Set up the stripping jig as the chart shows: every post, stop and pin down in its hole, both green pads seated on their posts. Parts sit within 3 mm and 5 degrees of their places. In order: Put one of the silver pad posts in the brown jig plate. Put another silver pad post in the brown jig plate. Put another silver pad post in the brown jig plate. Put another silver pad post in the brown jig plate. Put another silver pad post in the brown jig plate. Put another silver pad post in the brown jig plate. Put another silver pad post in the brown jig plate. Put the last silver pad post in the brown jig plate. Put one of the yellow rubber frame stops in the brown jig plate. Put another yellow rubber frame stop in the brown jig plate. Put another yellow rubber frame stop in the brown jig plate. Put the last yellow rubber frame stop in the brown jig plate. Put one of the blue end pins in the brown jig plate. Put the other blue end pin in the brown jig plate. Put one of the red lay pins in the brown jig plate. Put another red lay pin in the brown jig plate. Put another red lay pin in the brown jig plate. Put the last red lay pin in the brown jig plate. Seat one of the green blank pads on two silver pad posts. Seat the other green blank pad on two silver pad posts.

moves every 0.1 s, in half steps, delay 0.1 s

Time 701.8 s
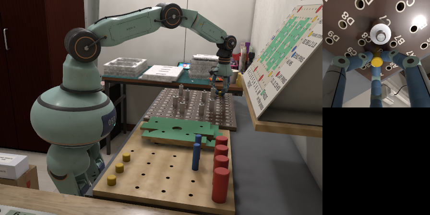C519 R584600608500600500487500599015t500485646i515508646m487507646e511508570

R500502500t500505498i493495497m507496497
Rt500499500i501500500m499500500
Rt500497500i502501500m497501500
Rt500495500i504502500m496502500
Rt500491500i508505500m492505500
hold
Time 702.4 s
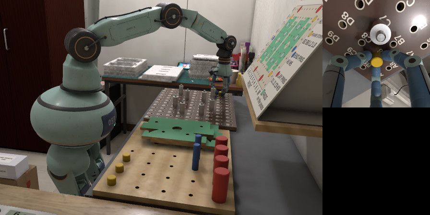C519 R583601608500600500487500599022t500481647i517510646m484509646e511508570

Ri503502500
Rt500499500
hold
R500496500
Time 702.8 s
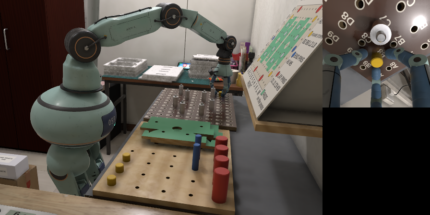C519 R584601608500600500487500599036t500474647i523513646m477513646e511508570

R502482501
R500464500
R493440488
R484426470
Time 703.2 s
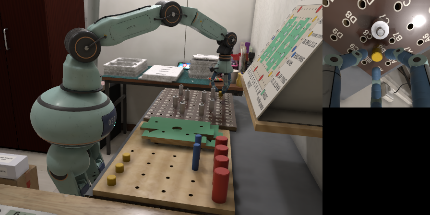C519 R583595608500600500487500599036t500474647i522513646m477513646e510506570

R471438442
R456462418
R448482408
R443494405
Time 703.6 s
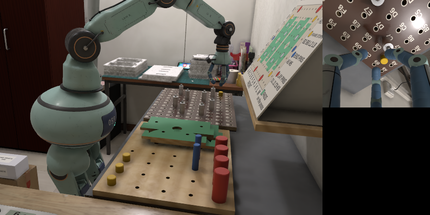C519 R576584594501600500487500599036t500474647i522513646m477513646e504488562

R443502405
R443502405
R446500401
R448496401
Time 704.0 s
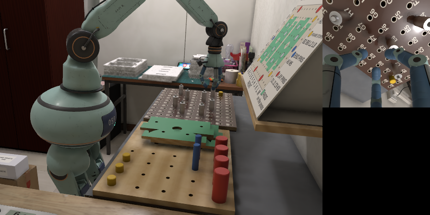C519 R563584573501600500487500599036t500474647i522513646m477513646e496473551

R447496402
R444498400
R446502401
R447504402
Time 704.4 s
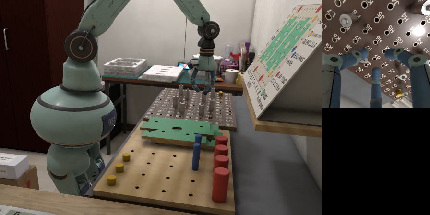C519 R551583551501600501486500599036t500474647i522513646m477513646e488464540

R446504404
R445502403
R445500403
R445498403
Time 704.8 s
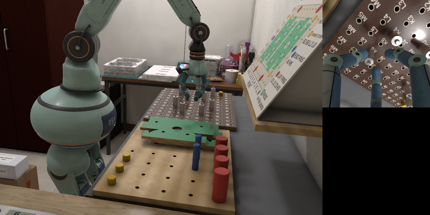C519 R539584529501600501487499599036t500474647i522513646m477513646e481458530

R446496404
R448498405
R446500401
R446500401
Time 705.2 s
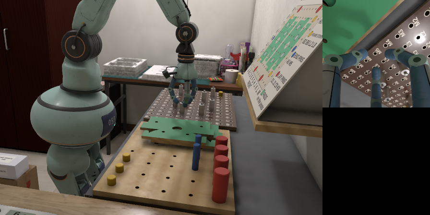C519 R527584508501600501487499599036t500474647i522513646m477513646e474454522

R446500404
R448502405
R446502401
R444500400
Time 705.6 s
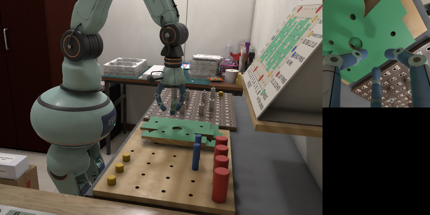C519 R515584487501600501487499599036t500474647i522513646m477513646e468453514

R444498400
R446498401
R446500401
R446502401
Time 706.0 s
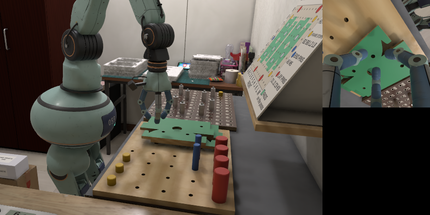C519 R502583465501600501487499599036t500474647i522513646m477513646e464453505

R448504401
R451510405
R454518414
R461526426
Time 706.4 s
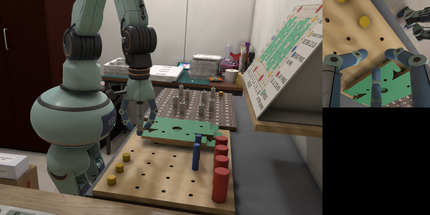C519 R491585444501600501487499599036t500474647i522513646m477513646e461456494

R470534444
R481538463
R491532482
R498524492
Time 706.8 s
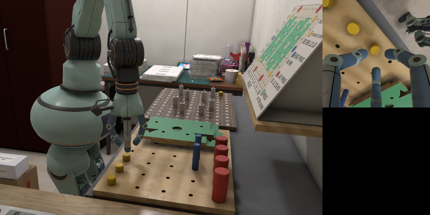C519 R484592434500600501487499599036t500474647i522513646m477513646e461462484

R499514497
hold
hold
hold
R501506498
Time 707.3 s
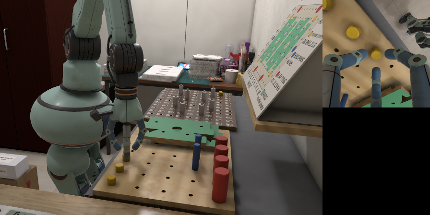C519 R484595433500600500487500599036t500474647i522513646m477513646e462464482

R499514497
R499520497
R499520497
R498516499
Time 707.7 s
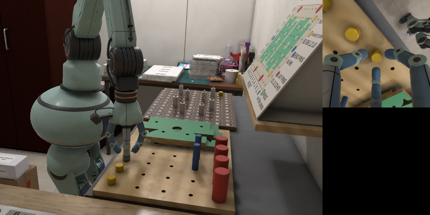C519 R484597433500600500487500599036t500474647i522513646m477513646e463465480

R498512499
hold
hold
hold
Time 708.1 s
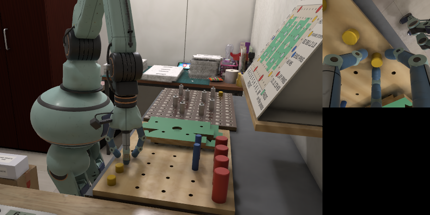C519 R484600433500600500487500599036t500474647i522513646m477513646e463467478

Rt500505500i497498501m504498500
hold
Rt500505500i496498500m504498500
Rt500505500i495497500m504498500
Rt500505500i495497500m504498500
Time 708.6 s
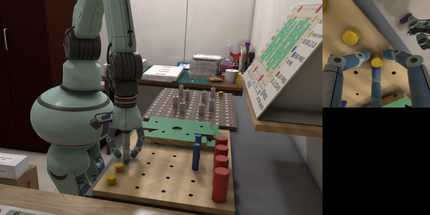C519 R484600433500600500487500599027t500479647i519511647m481511646e463466478

Rt500505500i495497500m504498500
Rt500505500i495497500m504497500
Rt500501499i498499499m501499499
Rt500511494i485491491m514492492
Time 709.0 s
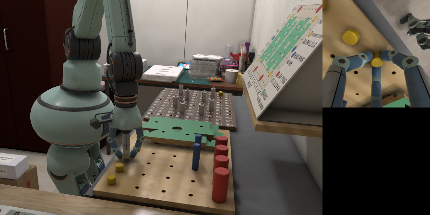C519 R484600433500600500487500599019t500484647i515509648m484509647e463466479

Rt500522486i472484479m527484480
Rt500529481i465480470m535480471
Ri466481471
Rt500527483m534481473
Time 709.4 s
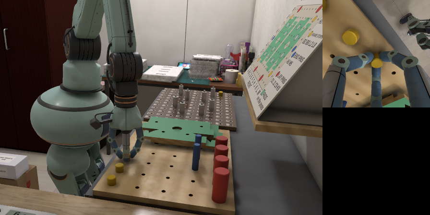C519 R484600433500600500487500599015t500486645i513507646m485509645e463466478

hold
R500498500m533480473
R502494501
R501488503
R499482502
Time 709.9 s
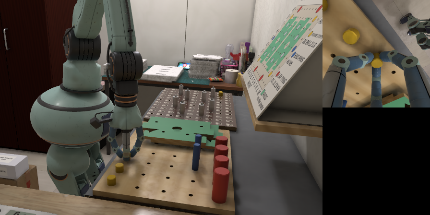C519 R484599433500600500487500599015t500486645i513507646m485509645e463466479

R499472504
R502462511
R507458529
R511462555
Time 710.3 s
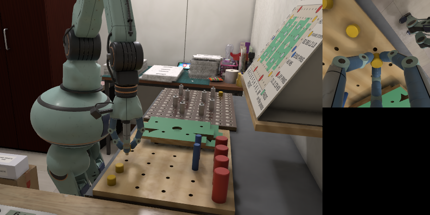C519 R484592435500600500487500599015t500486645i513508646m485509645e462463483

R516472580
R519482597
R523488607502502501500
R524492608
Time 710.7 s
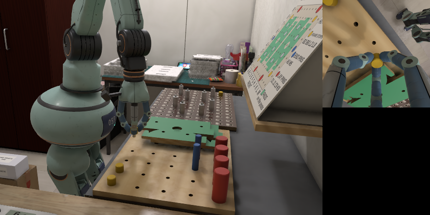C519 R488587453500600499487501599015t500486645i513507646m485509645e460455496

R524496608
R523498609
R522498611501502498500
R525500610
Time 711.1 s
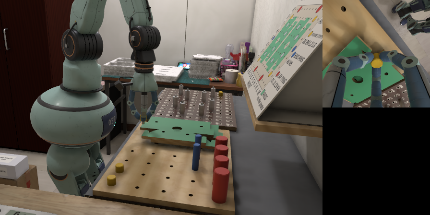C519 R494586477500600499488501599015t500486645i513507646m485509645e460451509

R525502610
R524504608
R524502608
R524502608503502499500
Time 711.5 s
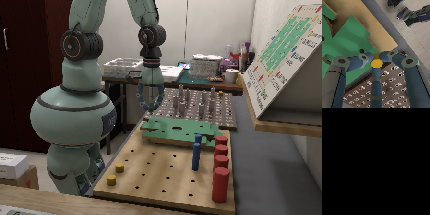C519 R499586501500600499488501599015t500486645i513507646m485509645e459448519

R526500609
R525500610
R525500610t500526483i466482472m533480472
R525500610
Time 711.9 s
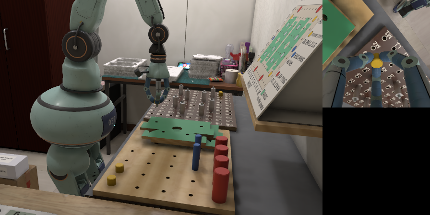C519 R504586525500600498489502599015t500486645i513507646m485509645e460448527

R526498609503502499500
R525498613
R525500613
R527504614
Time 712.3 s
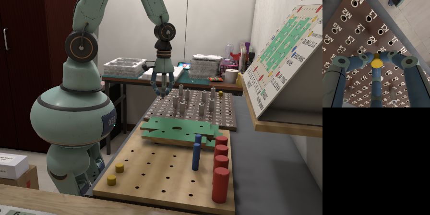C519 R509586548500600498490502599015t500486645i513507646m485509645e464449535

R527504612504502501500
R526502609
R524500608
R524500605
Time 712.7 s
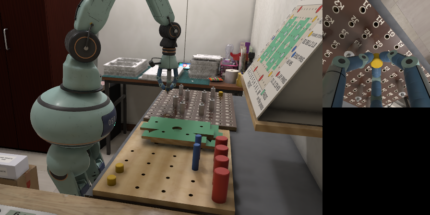C519 R515586572500600499491501600015t500486645i513507646m485509645e470453546

R524500608
R525502610
R525506610501502498500
R523512599
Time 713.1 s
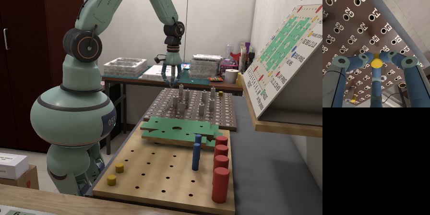C519 R520586596500600499491501600014t500486645i513507646m485509645e474458557

R519516587
R514520577
R510526560i466483472m534479472
R508530542
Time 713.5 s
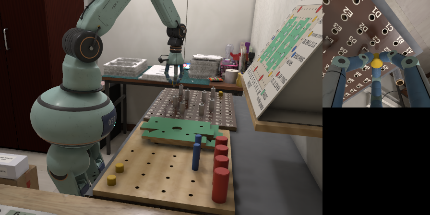C519 R524590614500600499492501600014t500486645i513507645m485509645e479466569

R506528523
R503522509502500501500
R502514501
hold
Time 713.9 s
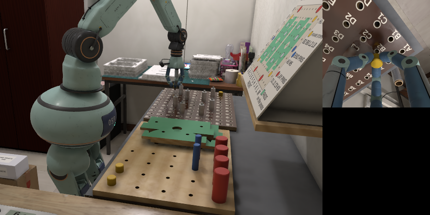C519 R525596619500600500492500600014t500486645i513507645m485509645e482472574

hold
hold
R497502501
R494506501
R496506499
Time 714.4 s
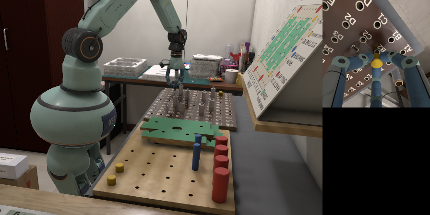C519 R525596619500600500492500600014t500486645i513507645m485509645e482472574

R498506499
R500510500
R500516500
R502518501
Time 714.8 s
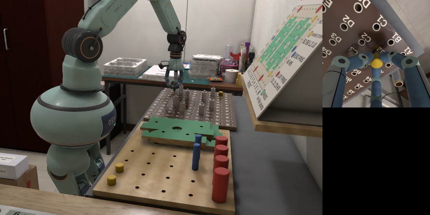C519 R524598619500600500492500600014t500486645i513507645m485509645e483473575

R502516501
hold
hold
R500504500t500514493i481491489m519488489
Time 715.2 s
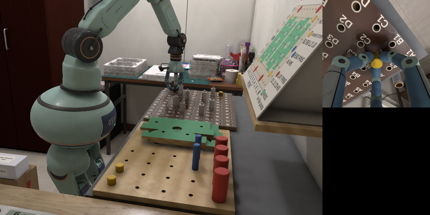C519 R524601619500600500492500600014t500486645i513507645m485509645e484474576

Rt500499500i499500500m501500500
Rt500498500i502501500m499501500
Rt500496500i503502500m497502500
Rt500492500i507504500m494504500
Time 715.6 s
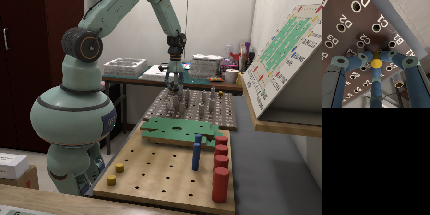C519 R524601619500600500492500600018t500484646i514508646m484510646e484474576

Rt500490500i509505500m493504500
Rt500493501i506504501m495502501
Rt500497501m497501501
R500498500m499500501
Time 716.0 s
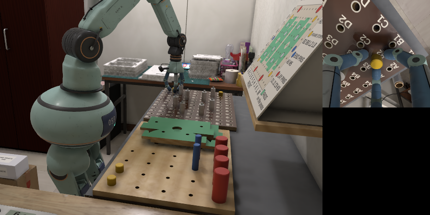C519 R524601619500600500492500600035t500474646i522512646m478513646e484474576

hold
R500490500m501500500
R500474500
R496456488
